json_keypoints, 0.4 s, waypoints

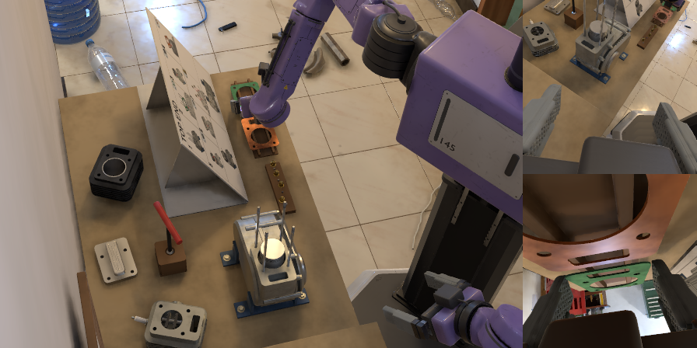R 31 -614 25, -39 -59 -71, 83 -55 0, 82. L 394 63 355, -10 -80 -59, -99 13 0, 94. Base. Camera 1100 268 1592, -47 -37 -80, -66 75 5
{"right": {"points": [77.8, -543.4, 110.3, -11.3, -586.1, 25.3, 73.4, -642.1, 25.4]}, "left": {"points": [406.8, 159.2, 425.7, 337.9, 70.5, 354.7, 450.9, 55.7, 354.9]}, "base": [0.0, 0.0, 0.000]}

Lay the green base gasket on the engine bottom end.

{"right": {"points": [77.7, -543.5, 110.3, -7.1, -588.9, 25.2, 69.2, -639.4, 25.2]}, "left": {"points": [407.0, 159.3, 425.6, 338.1, 70.6, 354.7, 451.1, 55.9, 354.9]}}
